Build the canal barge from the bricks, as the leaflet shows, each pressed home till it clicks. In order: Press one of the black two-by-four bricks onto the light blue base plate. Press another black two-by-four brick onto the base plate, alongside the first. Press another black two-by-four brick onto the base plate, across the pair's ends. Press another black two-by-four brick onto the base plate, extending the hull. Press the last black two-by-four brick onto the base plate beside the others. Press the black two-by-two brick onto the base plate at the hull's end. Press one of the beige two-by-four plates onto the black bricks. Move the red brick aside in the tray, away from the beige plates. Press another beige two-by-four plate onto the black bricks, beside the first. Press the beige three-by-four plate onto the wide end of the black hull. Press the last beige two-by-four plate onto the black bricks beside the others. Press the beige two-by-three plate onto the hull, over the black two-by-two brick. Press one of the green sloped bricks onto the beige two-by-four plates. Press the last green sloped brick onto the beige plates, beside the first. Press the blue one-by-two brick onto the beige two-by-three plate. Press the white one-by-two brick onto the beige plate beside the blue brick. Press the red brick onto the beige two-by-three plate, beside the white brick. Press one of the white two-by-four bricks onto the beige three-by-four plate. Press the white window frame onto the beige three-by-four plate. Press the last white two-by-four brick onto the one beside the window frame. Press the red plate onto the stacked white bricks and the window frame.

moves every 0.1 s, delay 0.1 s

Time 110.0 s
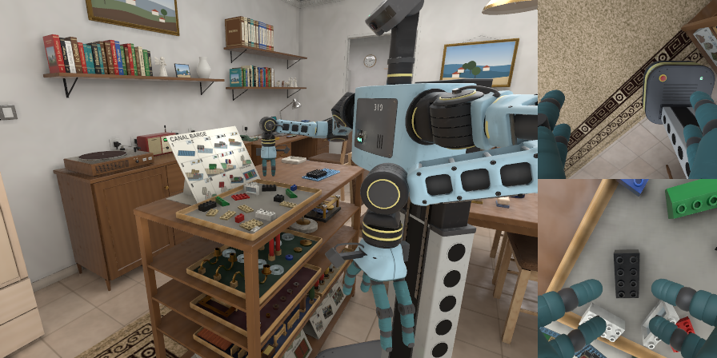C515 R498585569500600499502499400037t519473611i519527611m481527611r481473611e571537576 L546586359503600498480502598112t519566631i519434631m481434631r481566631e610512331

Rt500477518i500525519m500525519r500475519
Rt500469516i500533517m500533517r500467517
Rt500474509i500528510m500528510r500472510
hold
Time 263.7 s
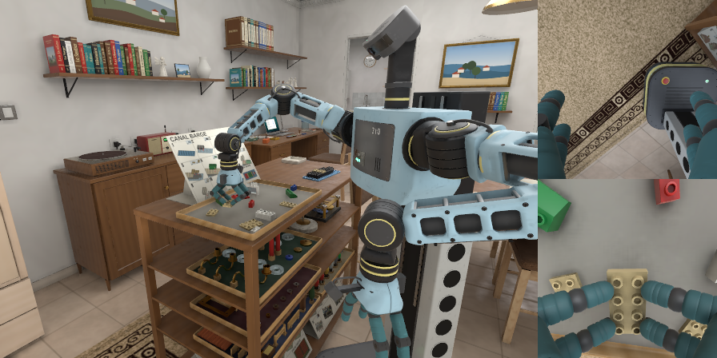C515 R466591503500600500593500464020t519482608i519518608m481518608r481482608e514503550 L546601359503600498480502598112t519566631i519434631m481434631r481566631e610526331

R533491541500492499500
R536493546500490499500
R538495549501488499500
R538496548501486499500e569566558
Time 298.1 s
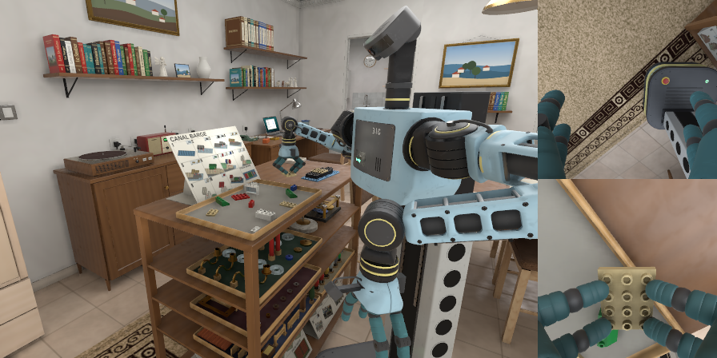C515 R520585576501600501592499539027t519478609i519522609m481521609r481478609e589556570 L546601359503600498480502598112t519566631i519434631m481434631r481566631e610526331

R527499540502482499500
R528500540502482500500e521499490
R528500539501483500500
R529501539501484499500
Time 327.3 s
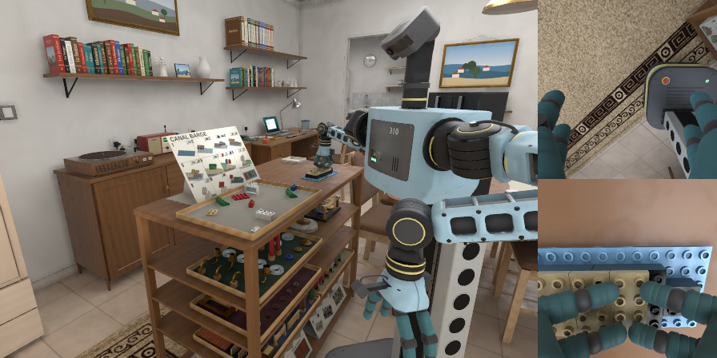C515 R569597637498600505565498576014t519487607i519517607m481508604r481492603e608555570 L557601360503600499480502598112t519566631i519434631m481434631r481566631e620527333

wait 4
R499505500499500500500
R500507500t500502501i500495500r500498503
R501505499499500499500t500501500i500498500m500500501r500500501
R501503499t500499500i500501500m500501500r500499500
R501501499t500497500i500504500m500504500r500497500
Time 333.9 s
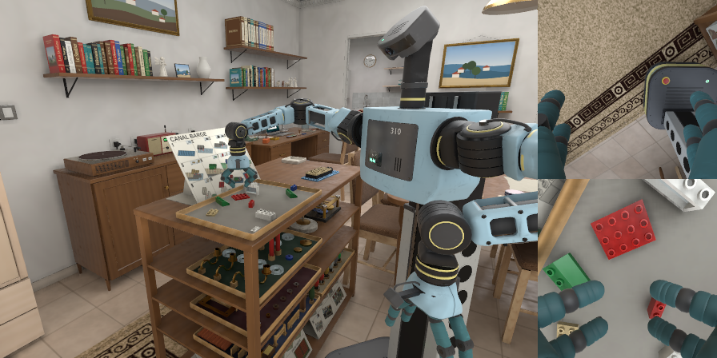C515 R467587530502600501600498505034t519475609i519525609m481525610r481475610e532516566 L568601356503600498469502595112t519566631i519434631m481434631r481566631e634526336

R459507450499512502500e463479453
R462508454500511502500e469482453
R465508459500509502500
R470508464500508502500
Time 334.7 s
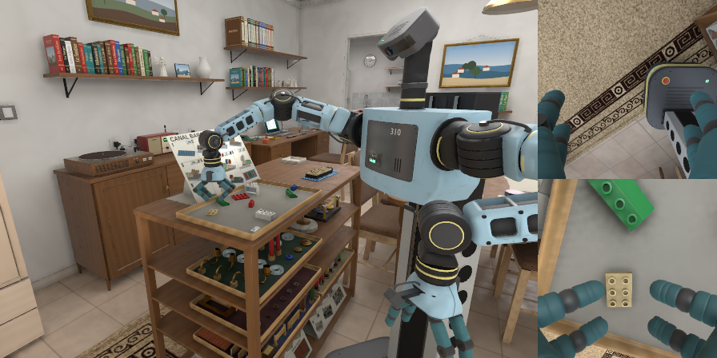C515 R449591506502600500599498485034t519475609i519525609m481525610r481475610e511508537 L568601356503600498469502595112t519566631i519434631m481434631r481566631e635527336

R493508491
hold
hold
hold
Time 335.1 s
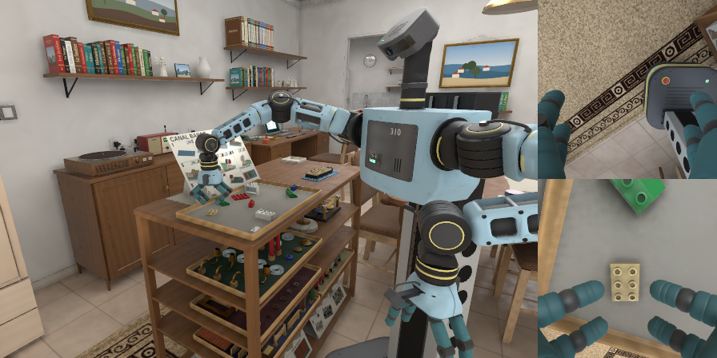C515 R447593503501600500599499484034t519475609i519525609m481525610r481475610e509510533 L568601356503600499469502595112t519566631i519434631m481434631r481566631e635527336

R498502499
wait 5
R498502499
hold
hold
hold
R498502500
R498503501501500500500
R498506501
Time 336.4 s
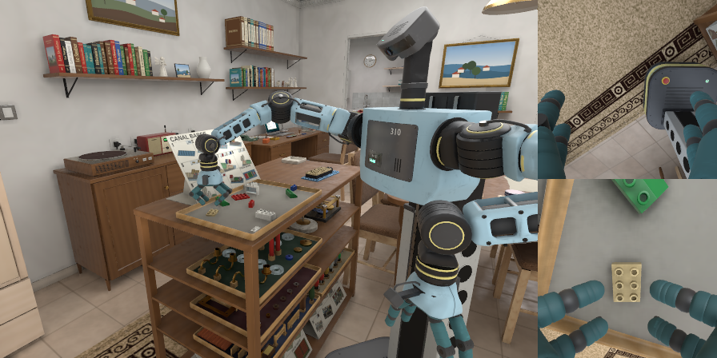C515 R446594503501600500599499484034t519475609i519525609m481525610r481475610e508510533 L568601356503600499469502595112t519566631i519434631m481434631r481566631e635527336

R498510501
R498514500
R499516500
R499516499e501500503
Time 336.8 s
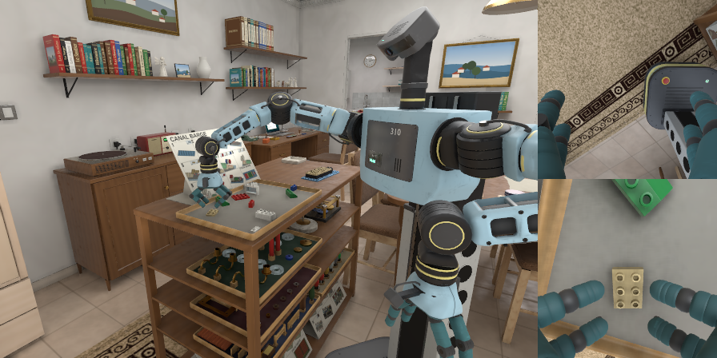C515 R446597504501600500599499484034t519475609i519525609m481525610r481475610e508512532 L568601356503600499469502595112t519566631i519434631m481434631r481566631e635527336

R499516499
R499515498e500495498
R499515499
R499512499e501494498
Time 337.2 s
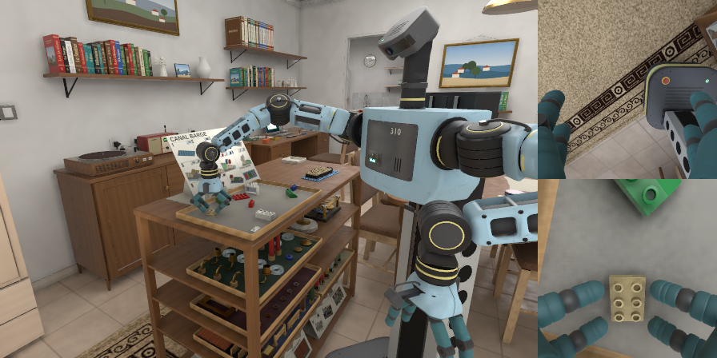C515 R446601504501600500599499484034t519475609i519525609m481525610r481475610e507512531 L568601356503600499469502595112t519566631i519434631m481434631r481566631e635526336

R499509499
hold
hold
R498502499
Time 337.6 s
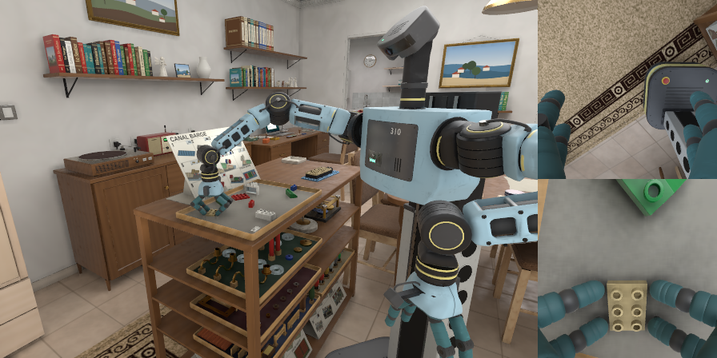C515 R446603504501600500599499484034t519475609i519525609m481525610r481475610e507512528 L568601356503600499469502595112t519566631i519434631m481434631r481566631e635526336

Rr500499500
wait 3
R499502499
R499503499
hold
Rm500501501r500499501
R499502499
hold
hold
Rt500505500i500495500m500496500r500504500
hold
Ri500495500m500496500r500504500
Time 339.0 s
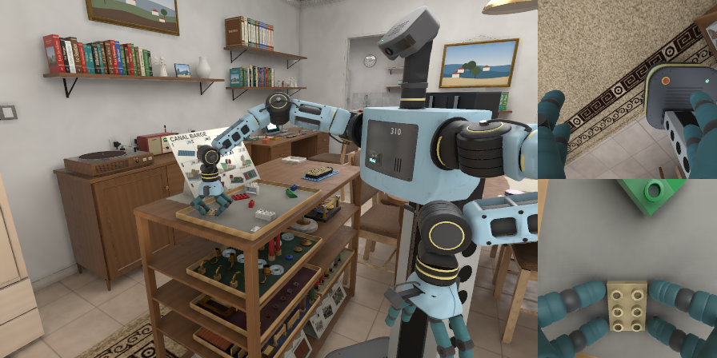C515 R446603504501600500599499484030t519477609i519523609m481524609r481476610e507512528 L568601356503600499469502595112t519566631i519434631m481434631r481566631e635526336

Rt500500499i500500499m500495500r500505500
Rt500501499i500498499m500498499r500502499
Rt500503498i500496497m500496497r500504497
Ri500495497
Rt500503499i500496498
Rm500497499
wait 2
R498502499
hold
R498501499
Ri500498500r500502500
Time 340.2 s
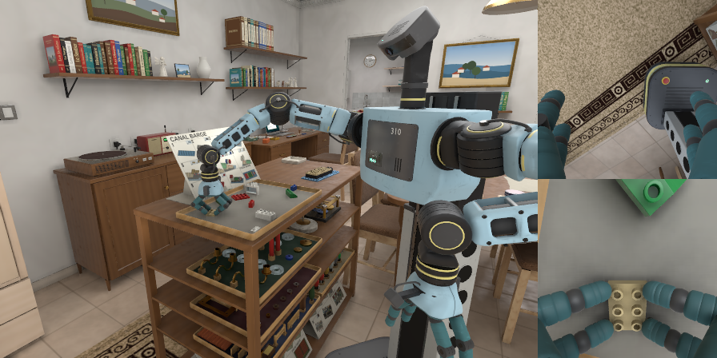C515 R446603504501600500599499484022t519481608i519519607m481520608r481481607e507512528 L568601356503600499469502595112t519566631i519434631m481434631r481566631e635526336

R498501499t500502499i500498500m500497499
R498501499t500502499
R498500499i500497500m500497499r500502500
R498500499t500502500i500496499m500497499r500503499
R498499499
Rt500503499i500496498
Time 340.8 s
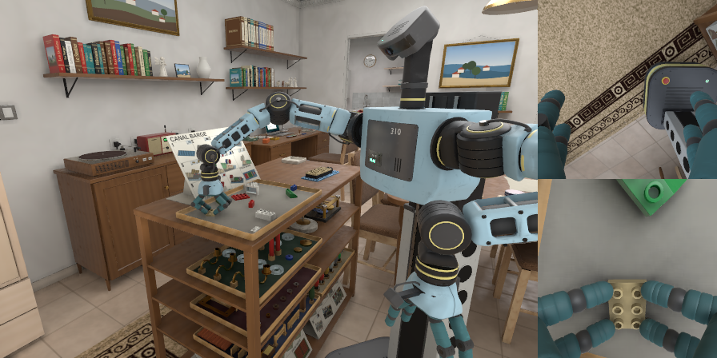C515 R446603504501600500599499484020t519482608i519518608m481518608r481482608e507512528 L568601356503600499469502595112t519566631i519434631m481434631r481566631e635526336

R499498499r500504499
R499497498
R499497498
R499497499m500496498
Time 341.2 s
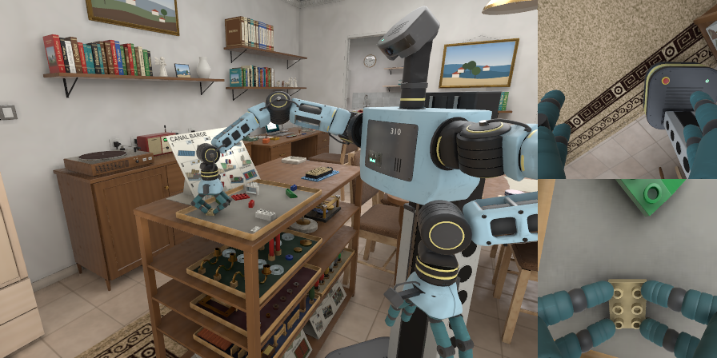C515 R446602504501600500599499484020t519482608i519518608m481518608r481482608e507511528 L568601356503600499469502595112t519566631i519434631m481434631r481566631e635526336

R499498499
hold
hold
hold
hold
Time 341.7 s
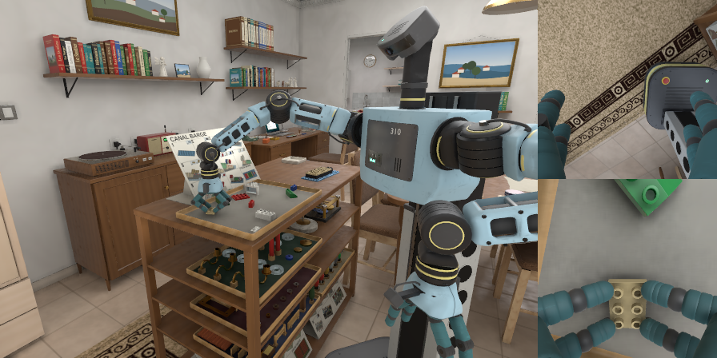C515 R446600504501600500599499484020t519482608i519518608m481518608r481482608e507510529 L568601356503600499469502595112t519566631i519434631m481434631r481566631e635526336

R499500499
hold
R499499499
R499497499
R499494499
R500490501
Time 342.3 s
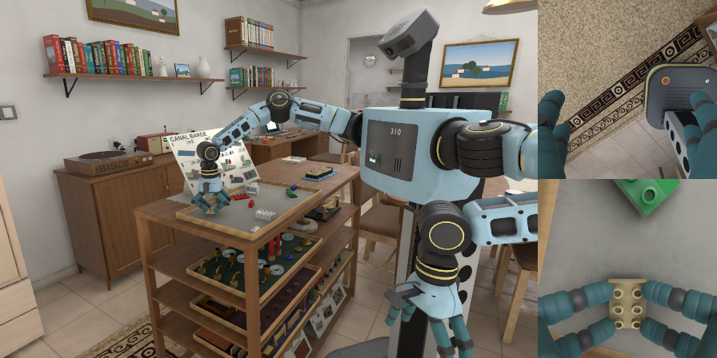C515 R446600504501600500599499484020t519482608i519518608m481518608r481482608e507510529 L568601356503600499469502595112t519566631i519434631m481434631r481566631e635526336

R503488504
R507488508
R511489512
R515491517
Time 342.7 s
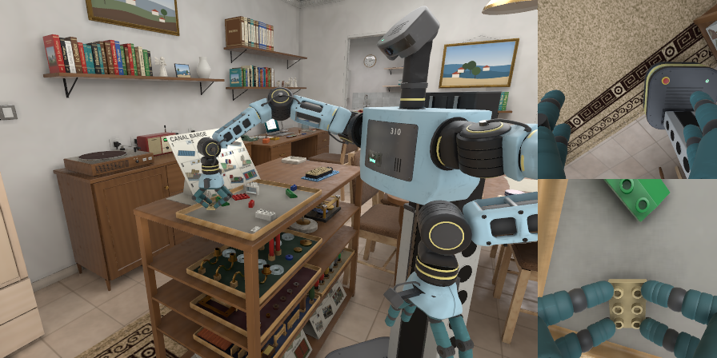C515 R447596505501600500599499484020t519482608i519518608m481518608r481482608e509507531 L568601356503600499469502595112t519566631i519434631m481434631r481566631e635526336

R519492520
R522494524500501500500
R524494526500502499500
R527495529501502499500
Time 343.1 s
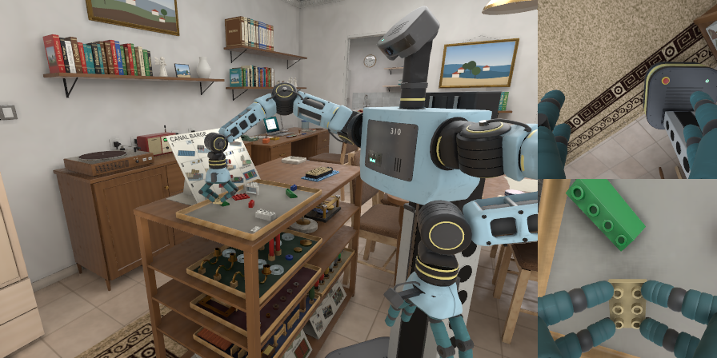C515 R453593511500600500599500484020t519482608i519518608m481518608r481482608e513503538 L568601356503600499469502595112t519566631i519434631m481434631r481566631e635526336

R529496532501503499500
R533497535501503499500
R536497537500504499500
R538499538500504499500
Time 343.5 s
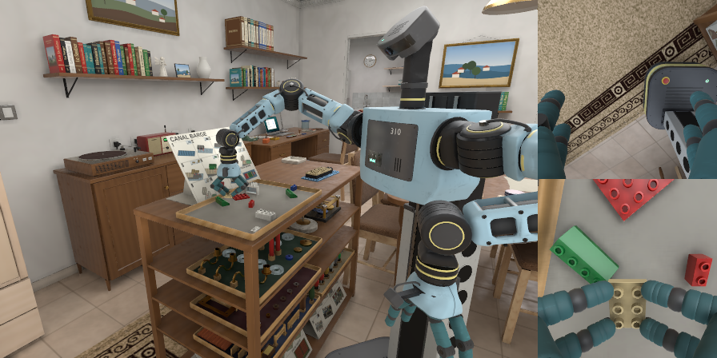C515 R462591522500600501598500481020t519482608i519518608m481518608r481482608e521499549 L568601356503600499469502595112t519566631i519434631m481434631r481566631e635526336

R539500538500504499500
R538501537501505499500
R538501537501505499500
R537501537501505498500
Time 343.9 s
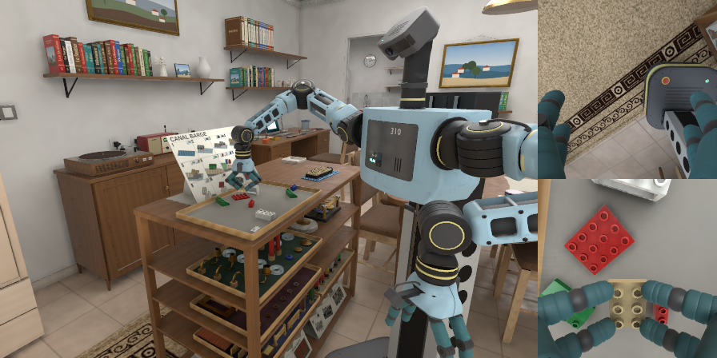C515 R474590535499600500597501476020t519482608i519518608m481518608r481482608e534499562 L568601356503600499469502595112t519566631i519434631m481434631r481566631e635526336

R537501539501506498500
R538500540501506498500
R538499541501506499500
R539498541501506499500
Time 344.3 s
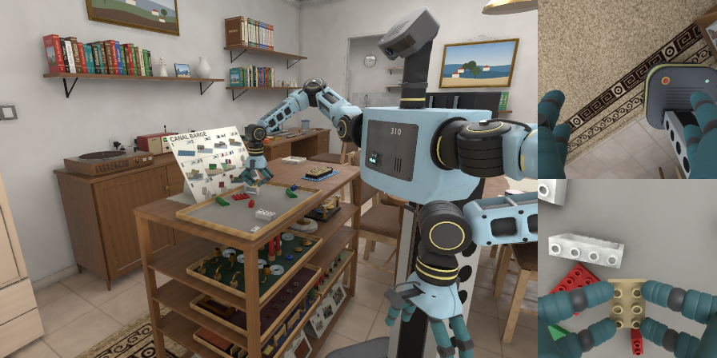C515 R486590547500600500596500471019t519482608i519518608m481518608r481483608e547496567 L568601356503600499469502595112t519566631i519434631m481434631r481566631e635526336

R539498541501506499500
R539498541501507499500
R538499541501507499500
R538499541501507499500
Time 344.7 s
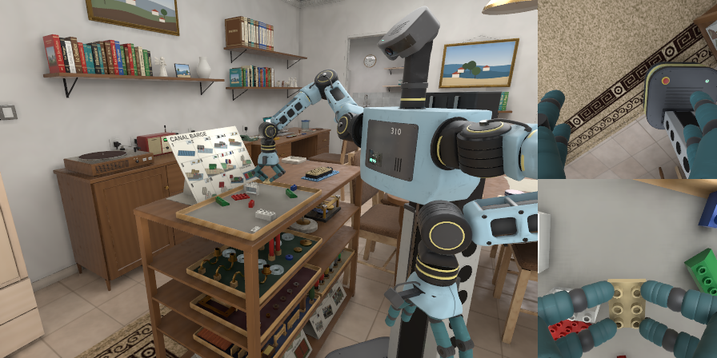C515 R498589560500600500594500465019t519482608i519518608m481518608r481483608e559489567 L568601356503600499469502595112t519566631i519434631m481434631r481566631e634526336

R538500540501506499500
R537500541501506500500
R536500541501506500500
R537501542501506499500
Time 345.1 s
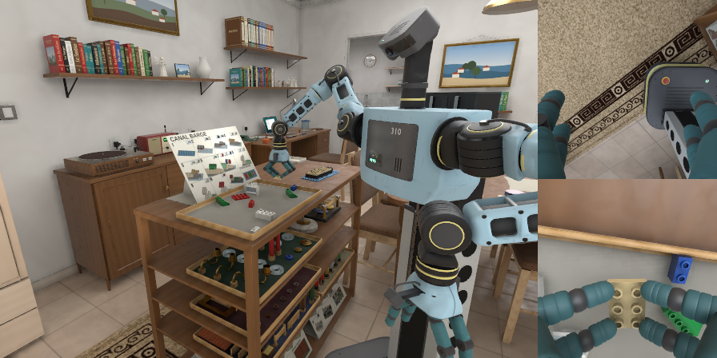C515 R512589575500600500591500458019t519483608i519518608m481517608r481483608e571485565 L568601356503600499469502595112t519566631i519434631m481434631r481566631e634526336

R538501541501506499500
R537501541501506499500
R537500541501506500500
R536499540501505499500
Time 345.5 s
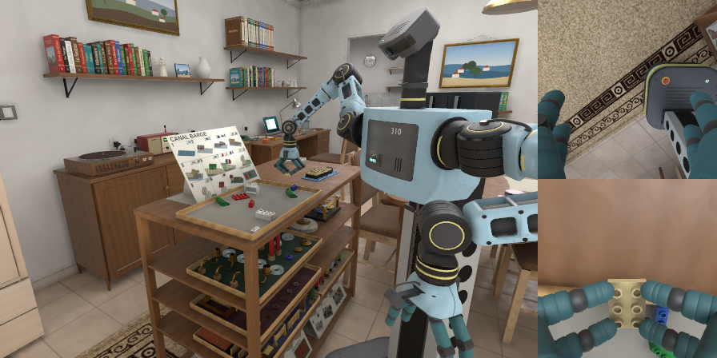C515 R522589587500600500588500453019t519483608i519518608m481517608r481483608e577485564 L568601356503600499469502595112t519566631i519434631m481434631r481566631e634526336

R537499540501506499500
R536499539501506499500
R536499540501506500500
R537499539501506500500
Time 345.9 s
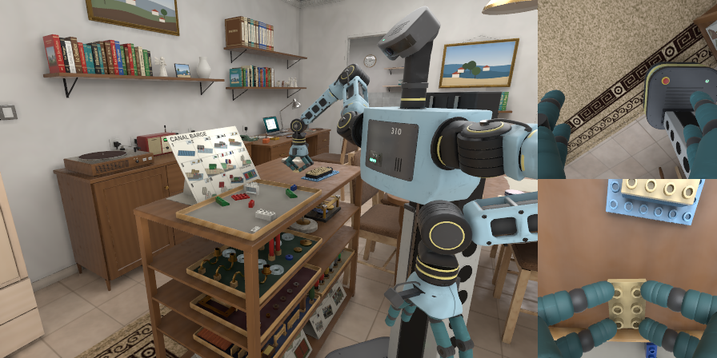C515 R534589600500600501585500448019t519483608i519518608m481517608r481483608e583486564 L568601356503600499469502595112t519566631i519434631m481434631r481566631e634527336

R538500539501505500500
R539500539501505499500e518519508
R539500539501505499500
R539499540501505499500
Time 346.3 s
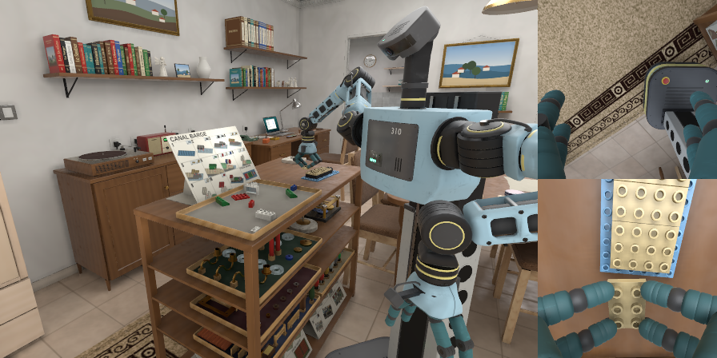C515 R545588613500600501582500443019t519483608i519518608m481517608r481483608e589489565 L568601356503600499469502595112t519566631i519434631m481434631r481566631e634527336

R539499539501505499500
R537499538501504500500
R535500535501503500500
R533501532501503500500
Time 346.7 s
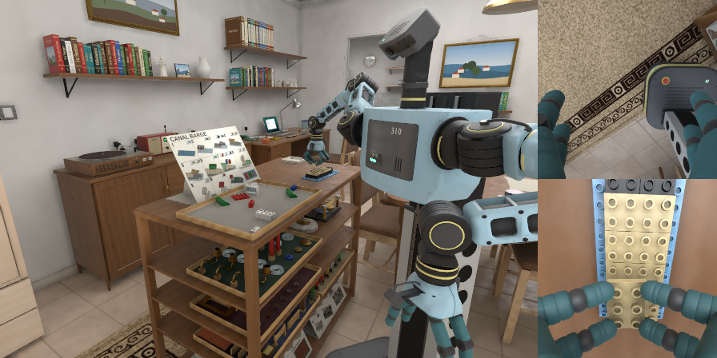C515 R558588626500600501579500438019t519483608i519518608m481517608r481483608e593494567 L568601356503600499469502595112t519566631i519434631m481434631r481566631e634526335

R530501530
R527502527501502499500
R524502524
R521504521
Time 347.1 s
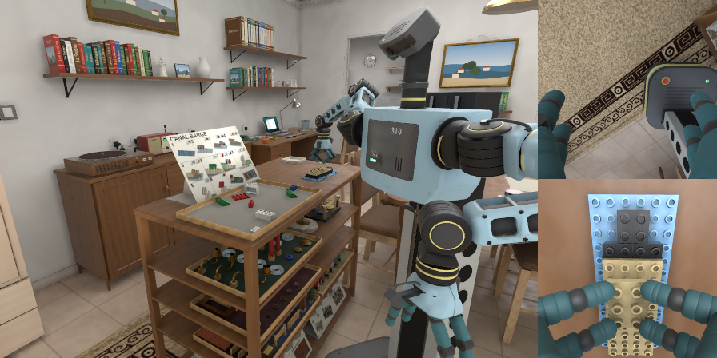C515 R568588637500600501577500436019t519483608i519518608m481517608r481483608e594499569 L568601356503600499469502595112t519566631i519434631m481434631r481566631e634526335

R519505518
R515507514
R512508511
R507510506
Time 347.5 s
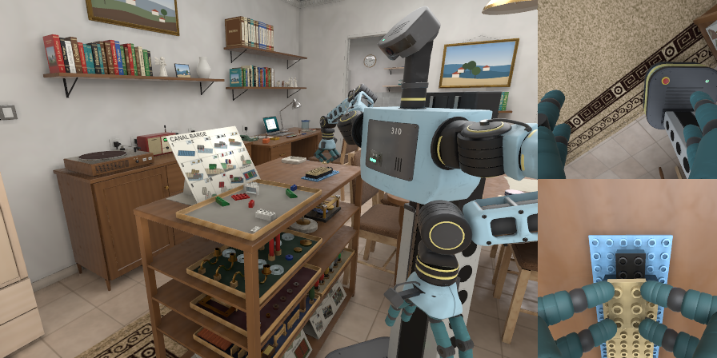C515 R574590644500600501577500436019t519483608i519518608m481517608r481483608e594505572 L568601356503600499469502595112t519566631i519434631m481434631r481566631e634526335

R504510503
R501509500
R500507498
hold
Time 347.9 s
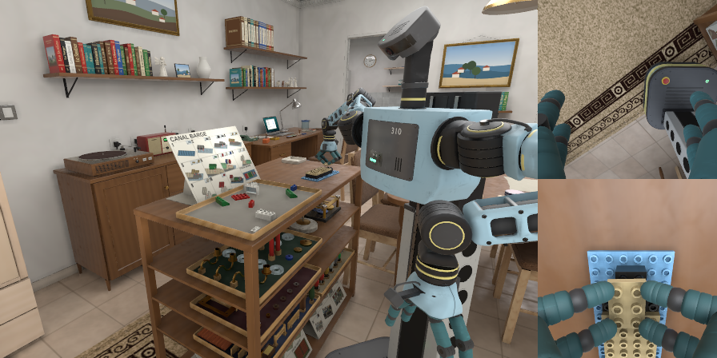C515 R576593646500600501577500436019t519483608i519518608m481517608r481483608e593508573 L568601356503600499469502595112t519566631i519434631m481434631r481566631e634526335

hold
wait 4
R500499496
hold
hold
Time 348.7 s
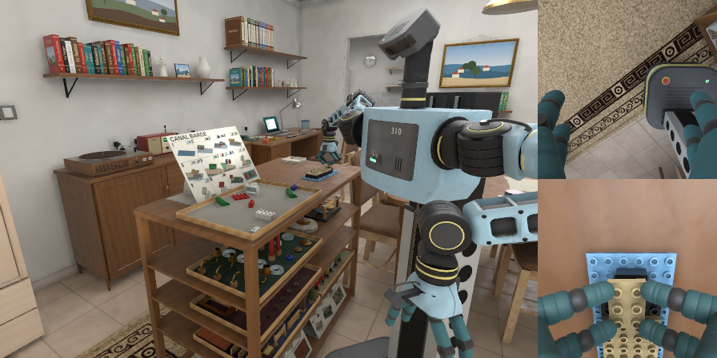C515 R576594646501600501577500436019t519483608i519518608m481517608r481483608e593508573 L568601356503600499469502595112t519566631i519434631m481434631r481566631e634526335

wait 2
R500501496
R501503495499501499500
R501504495
R500505495498501499500
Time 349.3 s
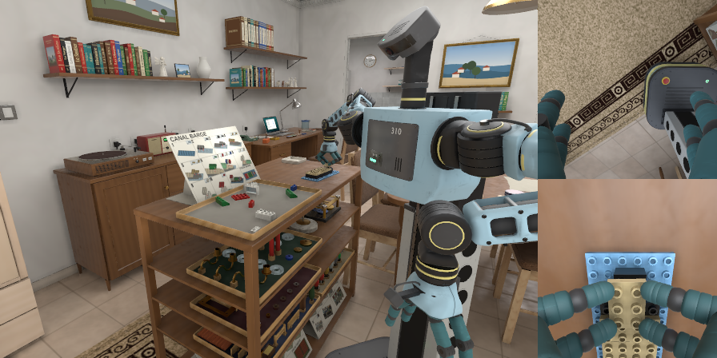C515 R577594646501600501577500436019t519483608i519518608m481517608r481483608e593508573 L568601356503600499469502595112t519566631i519434631m481434631r481566631e634526335

R500505495
R500505495
R500505496500500499500
R500504496
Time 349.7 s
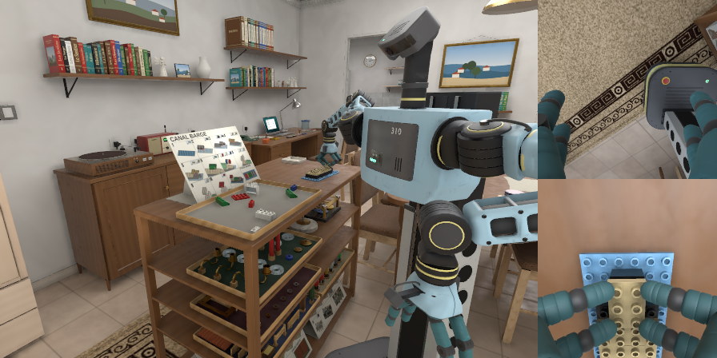C515 R577595645502600499576498435019t519483608i519518608m481517608r481483608e593509574 L568601356503600499469502595112t519566631i519434631m481434631r481566631e634526335

R500503496
R500502496
hold
hold
R499502497
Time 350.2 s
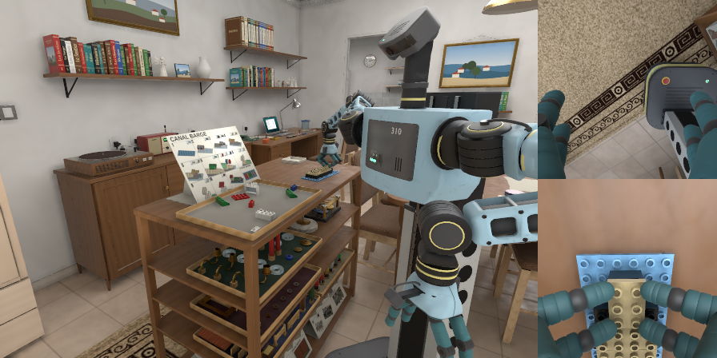C515 R577596645502600500576498435019t519483608i519518608m481517608r481483608e593509574 L568601356503600499469502595112t519566631i519434631m481434631r481566631e634526335

hold
R498501497
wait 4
R499503496
R498506496
R498508496
R498511496
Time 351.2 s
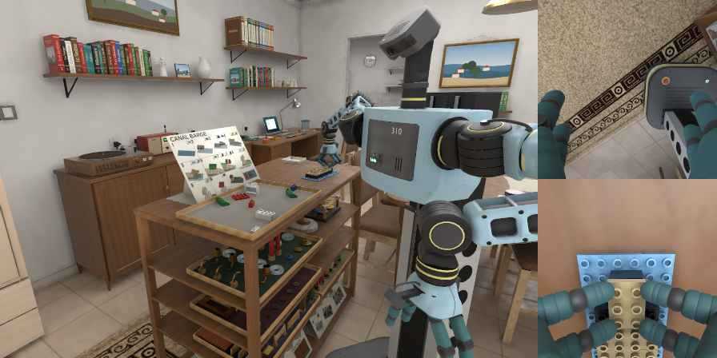C515 R577597645502600500576498435019t519483608i519518608m481517607r481483608e592510574 L568601356503600499469502595112t519566631i519434631m481434631r481566631e634526335

R498512496
R498513496
R498513497
R498514497
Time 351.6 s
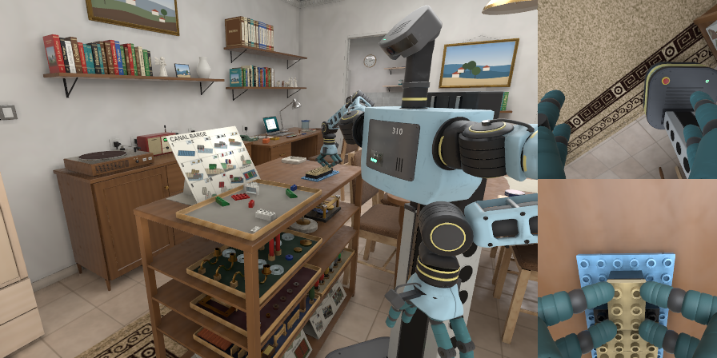C515 R577597645502600500576499435018t519483607i519517607m481517606r481483606e592511574 L568601356503600499469502595112t519566631i519434631m481434631r481566631e634526335

hold
R498515497
hold
hold
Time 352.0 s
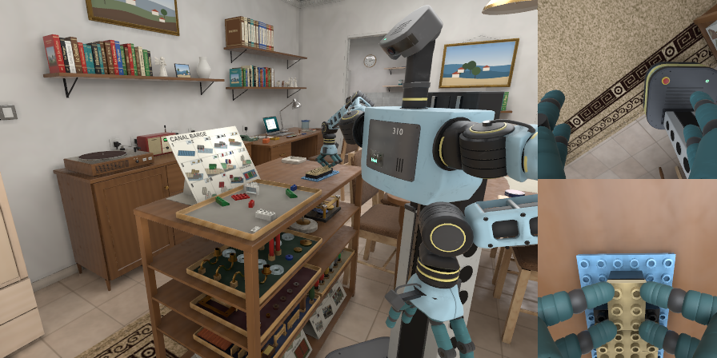C515 R577597645502600500576499435018t519483607i519517607m481517606r481483606e592511575 L568601356503600499469502595112t519566631i519434631m481434631r481566631e634527335

R498516497 L499500501
hold
hold
R498515497
hold
hold
R498516497
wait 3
R498505499
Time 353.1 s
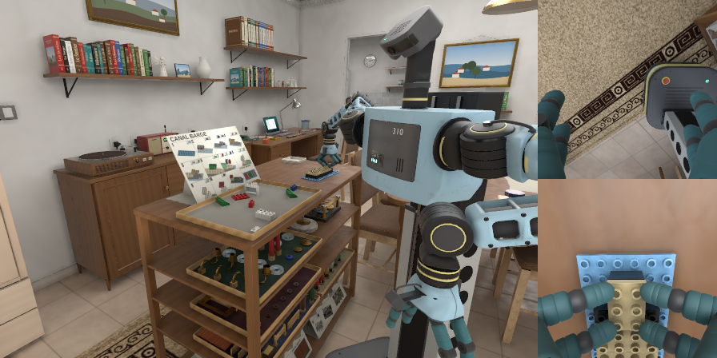C515 R577597645502600501576499435018t519483607i519517607m481517605r481483606e592511575 L568601356503600499469502595112t519566631i519434631m481434631r481566631e634527335

R499504498
R499501498
R499499497500500500500
R499498497
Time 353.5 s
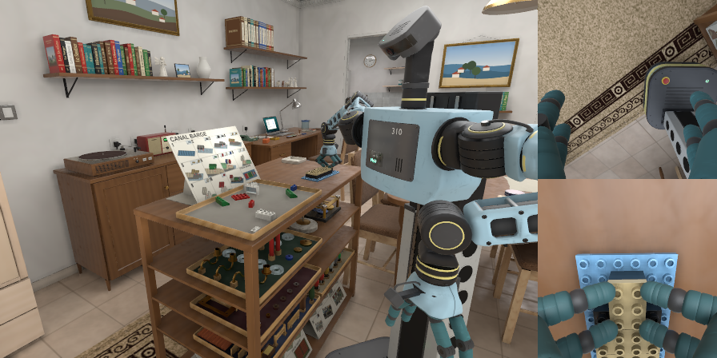C515 R577598645502600500576498435018t519484607i519518607m481518607r481484606e592511574 L568601356503600498469502595112t519566631i519434631m481434631r481566631e634527335

R499498496
hold
R500499494500499500500
R499499494
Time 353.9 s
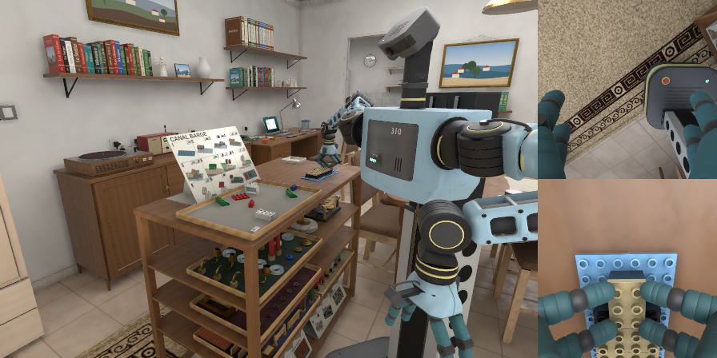C515 R576597646502600500576498435018t519483607i519517608m481517608r481484607e592510574 L568600357503600498469502595112t519566631i519434631m481434631r481566631e634527336

hold
hold
hold
hold
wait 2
